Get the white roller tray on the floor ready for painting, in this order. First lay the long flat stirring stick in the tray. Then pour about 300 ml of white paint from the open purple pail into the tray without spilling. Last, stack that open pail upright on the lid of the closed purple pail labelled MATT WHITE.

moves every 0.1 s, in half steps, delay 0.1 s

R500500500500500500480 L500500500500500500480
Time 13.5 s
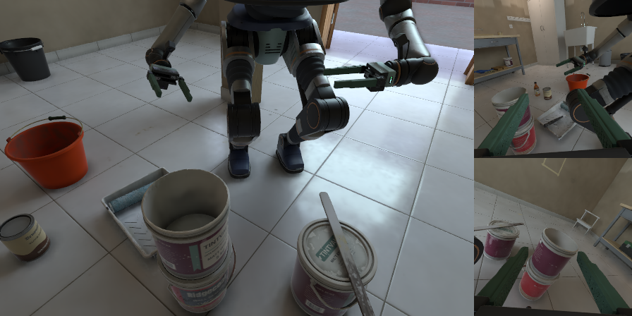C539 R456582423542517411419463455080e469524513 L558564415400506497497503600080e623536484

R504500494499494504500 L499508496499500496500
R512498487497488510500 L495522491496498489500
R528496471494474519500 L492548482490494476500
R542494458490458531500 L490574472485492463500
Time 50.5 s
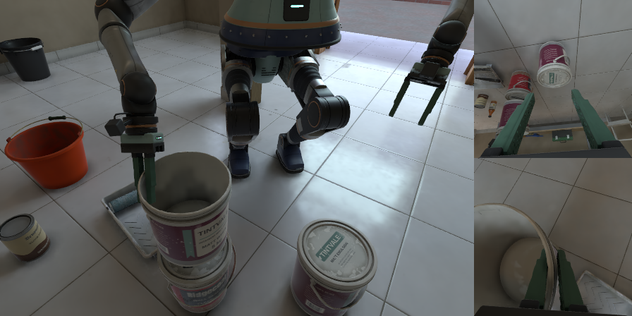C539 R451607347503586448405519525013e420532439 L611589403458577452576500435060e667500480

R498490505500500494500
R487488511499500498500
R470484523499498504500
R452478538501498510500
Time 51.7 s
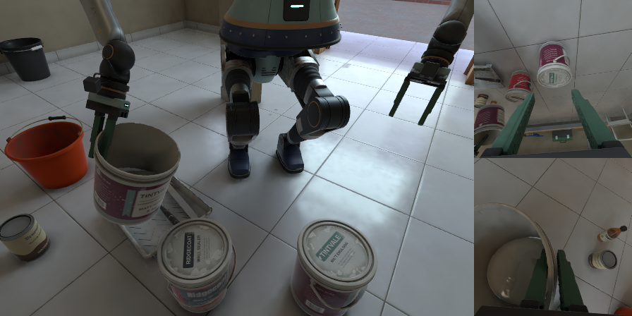C539 R416596372473581449404481521013e407503451 L610589403458577452576500435060e667500480

R422514561504490524500
R424526560504488524500
R426536560504486524500
R427540557503484522500
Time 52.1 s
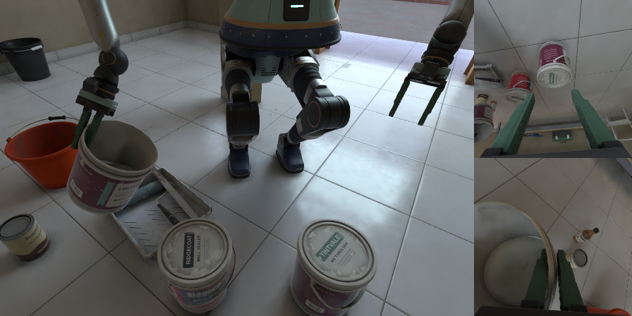C539 R400600384462576447408464514013e406495452 L610589403458577452576500435060e667500480

R427542559503484522500
R427542559502484525500
R427540557500484525500
R429542558502482523500
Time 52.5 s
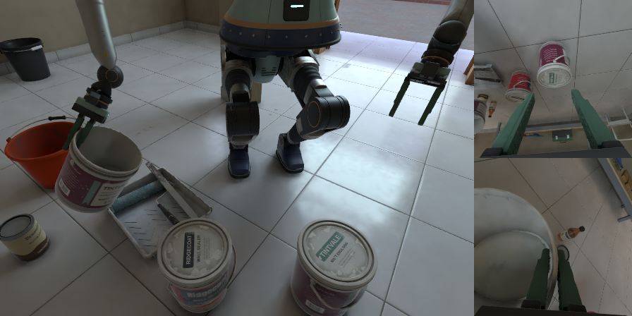C539 R382612398455567441417445501011e406502454 L610588403458577452576500435060e667500480

R437534551502484525500
R453530546502488525500
R473520533502492525500
R493510522500496523500
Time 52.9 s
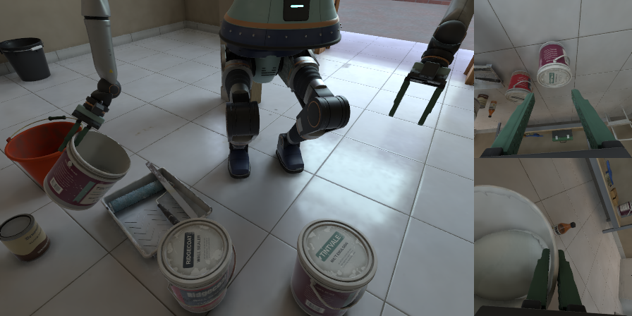C539 R370621408450558436429430492010e408515458 L610588403458577452576500435060e667500480

R506504513500498523500
R515500507500498523500
R519500506498498524500
R519500506497498522500
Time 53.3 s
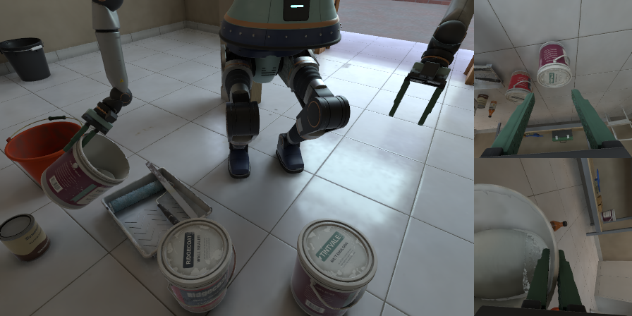C539 R371623411442549435441420491010e410523460 L610588403458577452576500435060e667500480

R517498505498498524500
R516496503497498522500
R513498502498498518500
R507496502500498511500
